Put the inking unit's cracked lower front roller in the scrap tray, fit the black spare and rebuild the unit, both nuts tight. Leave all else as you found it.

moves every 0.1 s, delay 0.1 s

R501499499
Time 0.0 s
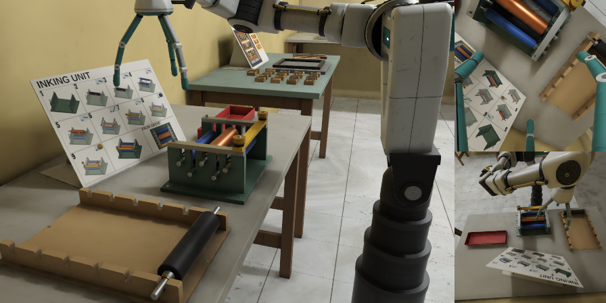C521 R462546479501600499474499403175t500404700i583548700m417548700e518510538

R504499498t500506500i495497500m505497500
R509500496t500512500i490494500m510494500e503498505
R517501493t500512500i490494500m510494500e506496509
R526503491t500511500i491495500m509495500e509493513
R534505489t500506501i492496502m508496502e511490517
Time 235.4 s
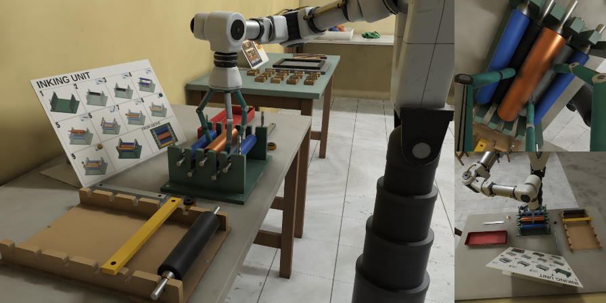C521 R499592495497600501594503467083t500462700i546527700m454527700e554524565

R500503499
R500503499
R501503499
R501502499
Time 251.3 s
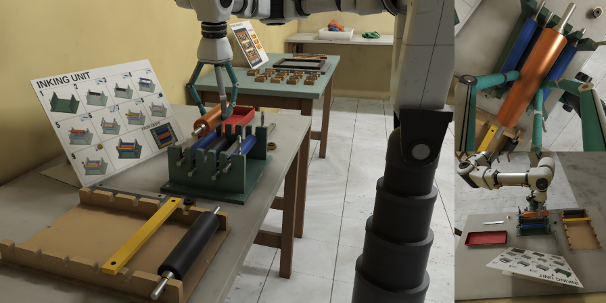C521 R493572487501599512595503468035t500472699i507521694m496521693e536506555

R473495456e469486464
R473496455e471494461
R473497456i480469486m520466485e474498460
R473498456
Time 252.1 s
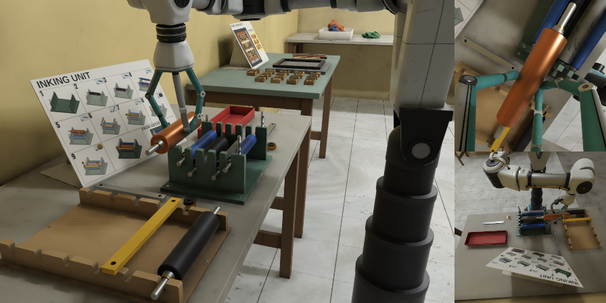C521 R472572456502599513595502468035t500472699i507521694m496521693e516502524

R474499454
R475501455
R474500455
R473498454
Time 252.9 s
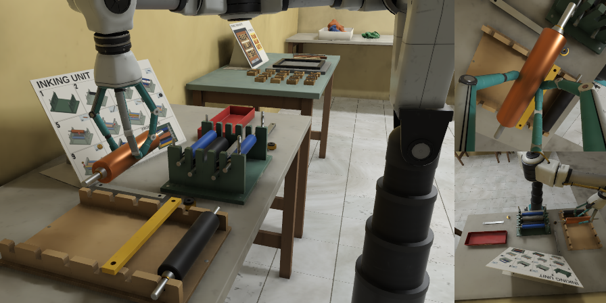C521 R451573424502599513595502468035t500472699i506521694m497521693e510500482

R481504468
R491503482
hold
hold
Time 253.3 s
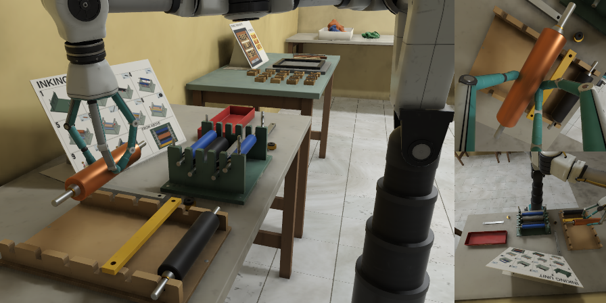C521 R446575415502599513595503468034t500472699i506521694m497521693e512500467

hold
hold
hold
hold
Rm518464484
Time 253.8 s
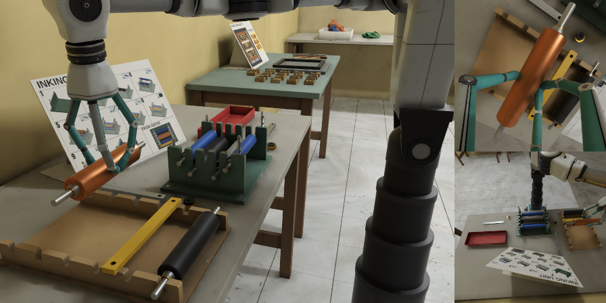C521 R446575416501599513595503468034t500472699i506521694m497521693e512500468

R503496501
hold
hold
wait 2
R502499500500500502500
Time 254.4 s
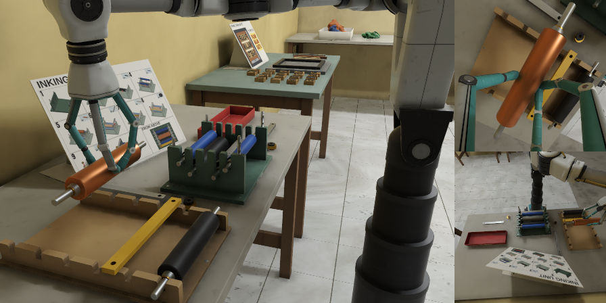C521 R446575416501599513595503468034t500471699i506520694m497520693e512500468

R502503499501500504500
R501507497502500506500i482468487m518464485
R501510496502500507500
R500515494503500509500
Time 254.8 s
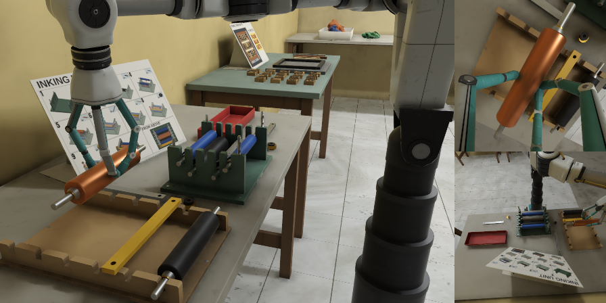C521 R446578415495599514594509468034t500471699i506520694m497520693e512501470

R500520494504500511500
R501523493504500512500
R502524493504500512500
R501526496
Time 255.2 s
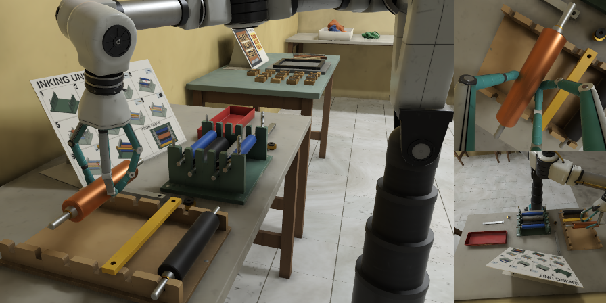C521 R444587413482596519592524469034t500471699i506520694m497520693e512505471

R500527499501500504500
R501526501
R502521501
R503515500i483468487m517463485
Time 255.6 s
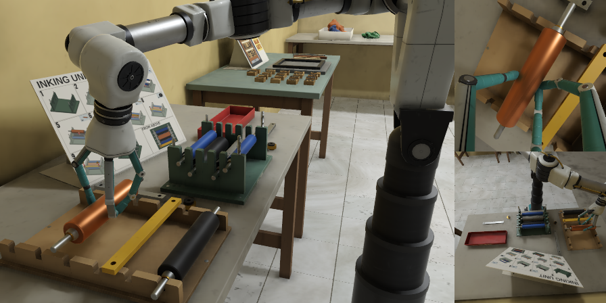C521 R444597413479596520591527469034t500471699i506520694m497520693e513510469

R502509500
hold
hold
hold
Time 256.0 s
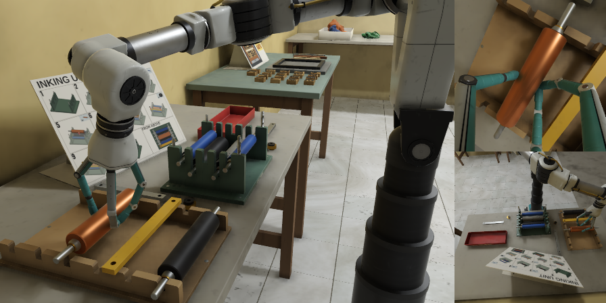C521 R444601413478596520591527469034t500471699i506520694m497520693e513512469

hold
R502499500
R502501500
R502503500i484468488m516463485
R502503500
R502503500
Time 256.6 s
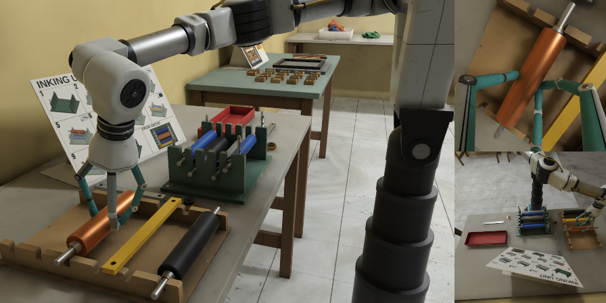C521 R444602413478596520591527469034t500471699i506520694m497520693e513513468

R502502500
R502502500
R502502500
R502502500
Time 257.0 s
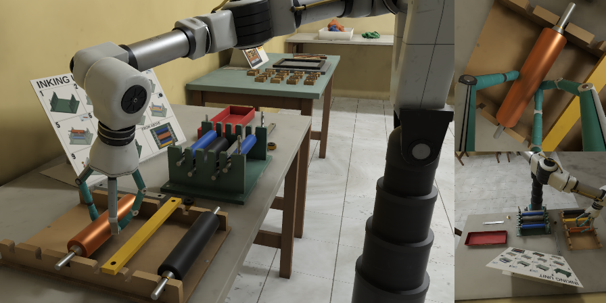C521 R444604413478596520591527469034t500471699i506520694m497520693e514514468

hold
R503499500
R503499500i485468488
hold
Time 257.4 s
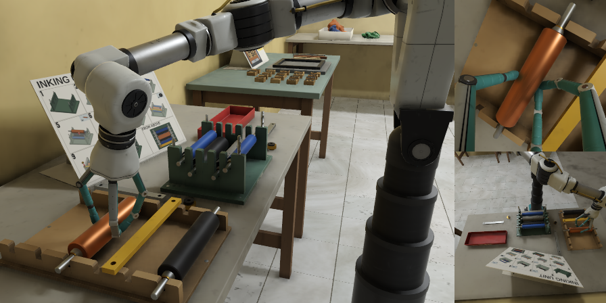C521 R444606413478596520591527469034t500471699i506520694m497520693e514514468

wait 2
R502499500t500528492i490488495m510483494
Rt500501500i500500501m500500501
Rt500499500i501500500m499500500
Rt500498500i502500500m498500500
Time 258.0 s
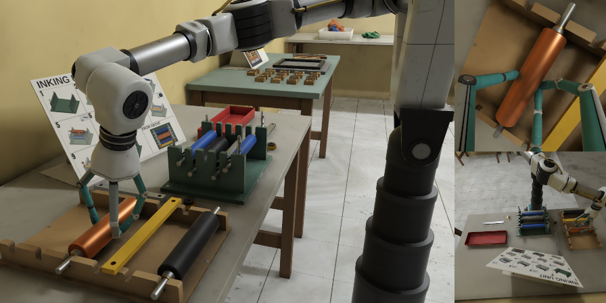C521 R444606413478596520591527469037t500468699i507521695m496521694e514515468

R501499500t500499500i502500500m498500500
Rt500499500i502501500m497501500
Rt500492500i517503503m482504503
Rt500485500i525503504m472503505
Rt500482500i528504504m470504505
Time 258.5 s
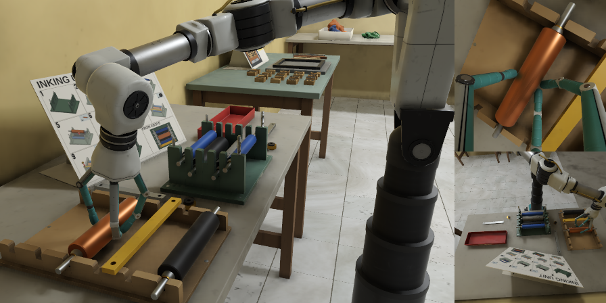C521 R444606413478596520591527469050t500462699i517523696m485523696e514515468

Rt500483500i523505502m476504502
Rt500485500i519506501m481506501
Ri513505500m487505500
Rt500497500
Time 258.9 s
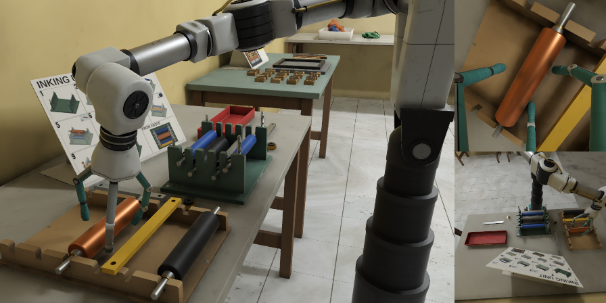C521 R444606413478596520591527469101t500440700i547529699m453529699e514515468

Rt500501500i503501500m497501500
hold
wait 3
R500499500
hold
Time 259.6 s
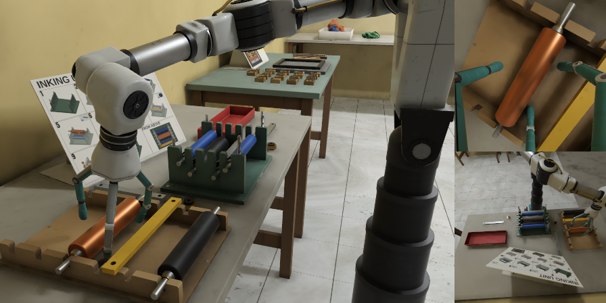C521 R444606413478596520591527469108t500439700i552531699m448531699e514515468

hold
hold
R502490499t500498500i503501500m497501500
R503480500t500492500i507504500m493504500
R505467502
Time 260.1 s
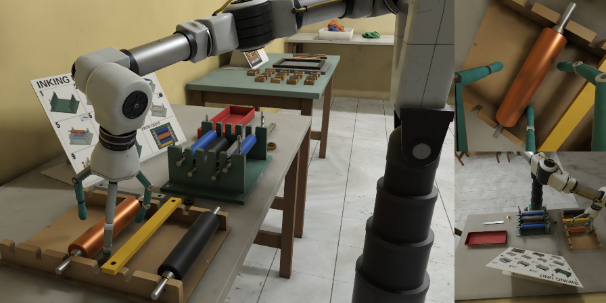C521 R444604413478596520591527469111t500438700i553531699m447531700e514513468

R509460506t500495500
R518457513499500500500
R528459522497499499500i501500500
R535462530496499499500
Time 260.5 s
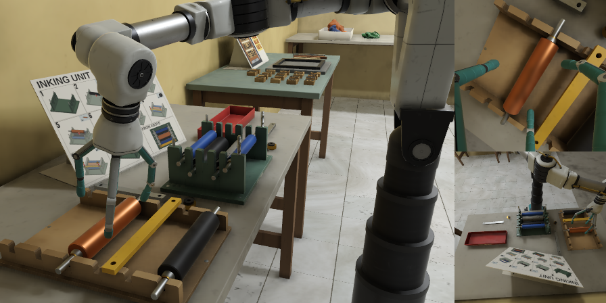C521 R448591416478596519591527469124t500431700i559534699m441534700e511505481

R537465535496499498500
R539466535496500498500
R540467534496500498500e505490556
R541467534496499498500
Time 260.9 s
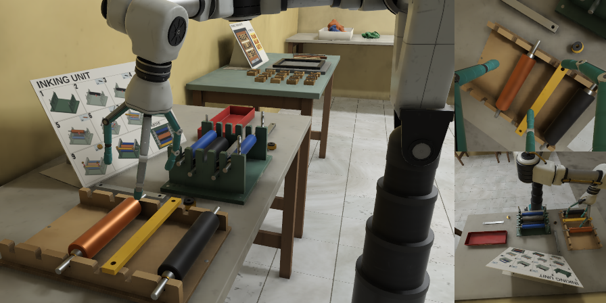C521 R462578427478597513592525469124t500431700i559534699m441534700e511499503

R541467536496499498500
R540471537497499498500
R540477538498500498500
R540486541
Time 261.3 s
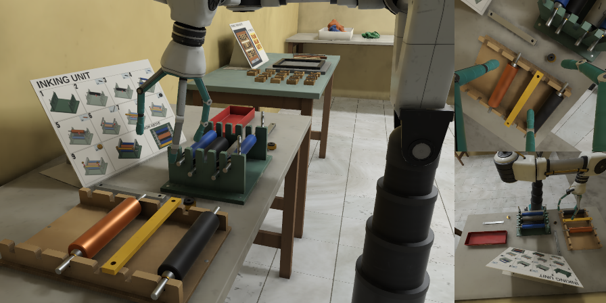C521 R476567440479597508592523469124t500431700i559534699m441534700e516496523

R539491544500500500500
R540496547
R540498547501500501500
R540499545
